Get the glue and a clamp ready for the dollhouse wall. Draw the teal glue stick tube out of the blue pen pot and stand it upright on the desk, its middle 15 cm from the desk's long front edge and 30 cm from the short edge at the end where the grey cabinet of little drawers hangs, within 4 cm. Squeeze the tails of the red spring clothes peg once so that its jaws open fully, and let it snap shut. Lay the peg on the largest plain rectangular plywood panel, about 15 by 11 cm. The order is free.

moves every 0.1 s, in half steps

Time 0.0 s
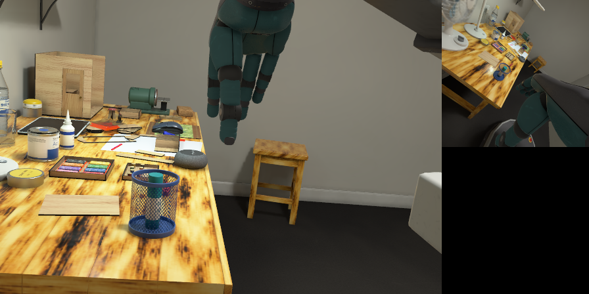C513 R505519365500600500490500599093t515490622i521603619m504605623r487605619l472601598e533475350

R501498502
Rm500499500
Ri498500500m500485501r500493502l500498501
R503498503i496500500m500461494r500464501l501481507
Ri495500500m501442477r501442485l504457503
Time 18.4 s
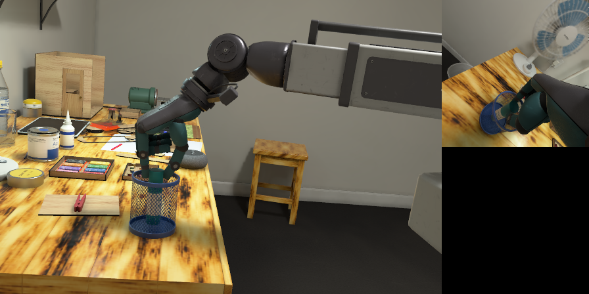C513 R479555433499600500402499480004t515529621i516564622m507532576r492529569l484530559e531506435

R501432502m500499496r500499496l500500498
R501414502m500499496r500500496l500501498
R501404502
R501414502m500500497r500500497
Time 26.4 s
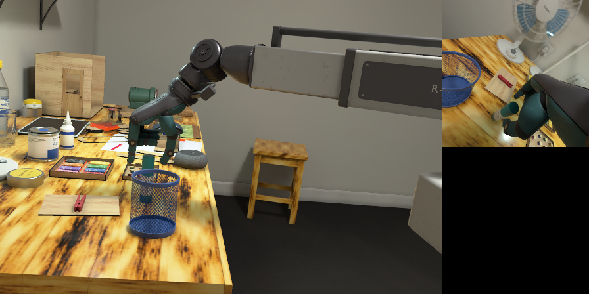C513 R470559465499600500402499480027t515515621i515580623m506536587r492532578l482532570e520508463

R501464502
R503452501
R509438500
R516426497
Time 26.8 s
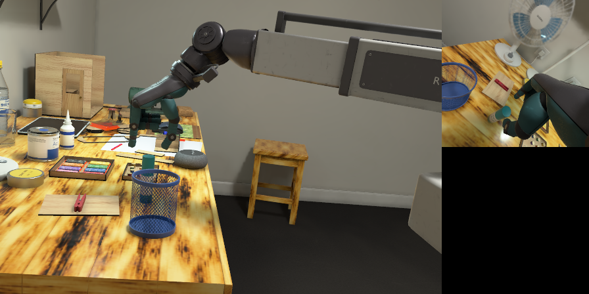C513 R471551464499600500402499480027t515515621i515580623m506536587r492532578l482532570e521500463

R527426492
R540438486
R544458485
R536474488
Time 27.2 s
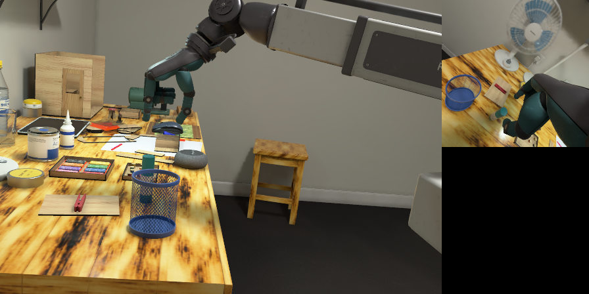C513 R478536461499600500402499480027t515515621i515580623m506536587r492532578l482532570e528489460

R524486494
R511494500
R503498501
hold
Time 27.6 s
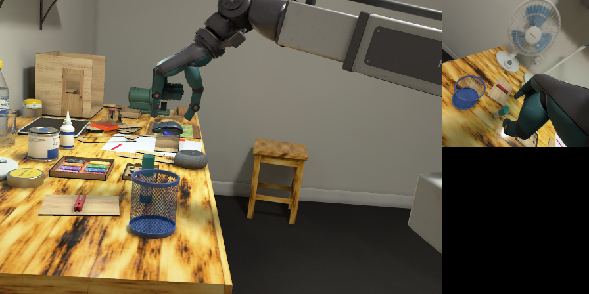C513 R481534460499600500402499480027t515515621i515580623m506536587r492532578l482532570e531488459

hold
hold
hold
hold
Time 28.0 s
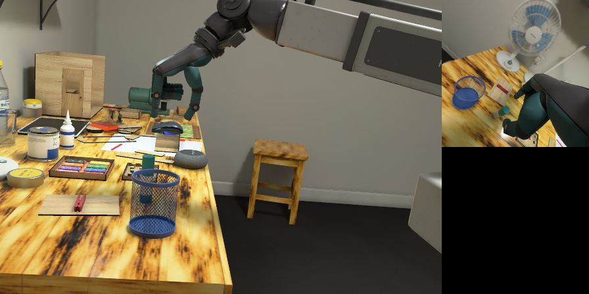C513 R481534460499600500402499480027t515515621i515580623m506536587r492532578l482532570e530488459

hold
hold
hold
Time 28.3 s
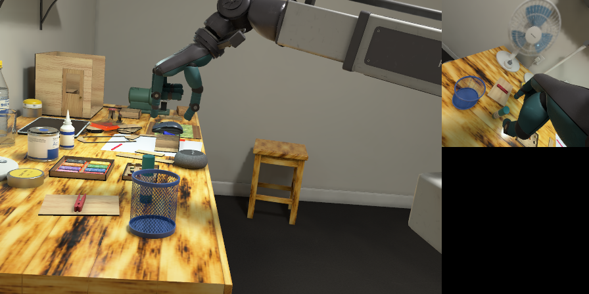C513 R481534460499600500402499480027t515515621i515580623m506536587r492532578l482532570e530488459

hold
hold
hold
hold
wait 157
done
